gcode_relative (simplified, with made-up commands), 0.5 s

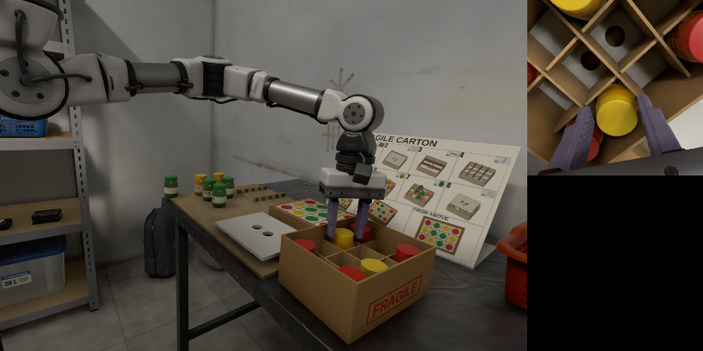R 721 -253 90, 0 0 -100, -85 53 0, 44. Base. Camera 300 -546 302, 58 79 -22, 81 -58 6

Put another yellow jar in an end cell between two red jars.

G91 G1 X-0.3 Y-0.8 Z26.9
